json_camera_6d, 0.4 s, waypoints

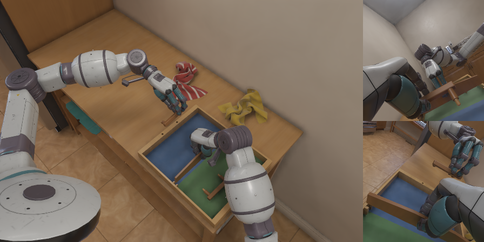R 74 126 1149, -2 58 82, -66 -62 43, 2, tips 22 44 153, 29 65 154, 6 68 154. L -16 -46 1163, 48 79 38, -58 -4 81, 10, tips 22 -41 153, 31 -71 155, 6 -72 154. Base. Camera 1114, -1 -59 -81
{"right": {"position": [0.074, 0.126, 1.149], "rotation": [-0.752, 0.529, -0.392, -0.658, -0.620, 0.427], "gripper": 0.002, "thumb": [0.022, 0.044, 0.153], "index": [0.029, 0.065, 0.154], "middle": [0.006, 0.068, 0.154]}, "left": {"position": [-0.016, -0.046, 1.163], "rotation": [-0.656, 0.609, -0.445, -0.585, -0.038, 0.810], "gripper": 0.010, "thumb": [0.022, -0.041, 0.153], "index": [0.031, -0.071, 0.155], "middle": [0.006, -0.072, 0.154]}, "base": [0.000, 0.000, 0.000]}

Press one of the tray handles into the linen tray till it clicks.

{"right": {"position": [0.071, 0.129, 1.157], "rotation": [-0.753, 0.530, -0.390, -0.658, -0.621, 0.426], "gripper": 0.000, "thumb": [0.029, 0.073, 0.142], "index": [0.029, 0.040, 0.141], "middle": [0.007, 0.059, 0.150]}, "left": {"position": [-0.015, -0.051, 1.166], "rotation": [-0.701, 0.581, -0.413, -0.537, -0.050, 0.842], "gripper": 0.000, "thumb": [0.026, -0.064, 0.146], "index": [0.029, -0.054, 0.148], "middle": [0.007, -0.065, 0.150]}, "base": [0.000, 0.000, 0.000]}
